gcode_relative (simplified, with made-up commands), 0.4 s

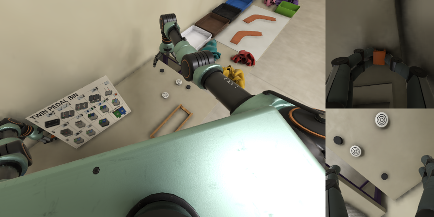R 664 -200 210, -12 3 -99, 20 98 1, 126, tips 0 -84 140, 12 82 142, -12 83 141. L 445 653 17, 2 0 -100, 98 22 2, 17, tips 0 16 145, 12 -18 146, -12 -18 146. Base. Camera 113 -15 756, 40 -12 -91, -27 -96 0

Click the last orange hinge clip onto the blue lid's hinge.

T2 G91 G1 X-0.2 Y0.1 Z3.8 A0.0 B0.0 C0.0 S2.1
